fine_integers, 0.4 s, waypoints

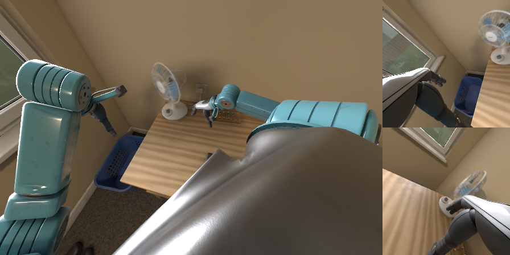R 354 -401 254, 0 0 -100, 100 0 0, 96, tips 15 -12 123, 21 106 124, 4 106 125. L 471 -43 429, 0 0 -100, -100 0 0, 96, tips 15 12 123, 21 -106 124, 4 -106 125. Base. Head -45 52. Camera 81 -53 754, 43 -43 -79, -71 -71 0
35380,-40140,25421,22198,22223,-11,9600,1503,-1194,12310,2122,10562,12425,403,10603,12530,47081,-4294,42913,-22222,22204,12,9600,1516,1196,12311,2121,-10564,12425,409,-10618,12530,0,0,0,-7853,9146

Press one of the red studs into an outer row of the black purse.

35384,-40132,25419,22200,22222,-12,7113,1501,-1190,12311,1575,10563,12423,571,4378,7639,47087,-4287,42910,-22224,22205,11,9600,1516,1196,12311,2121,-10564,12425,409,-10618,12530,7,10,0,-7853,9146
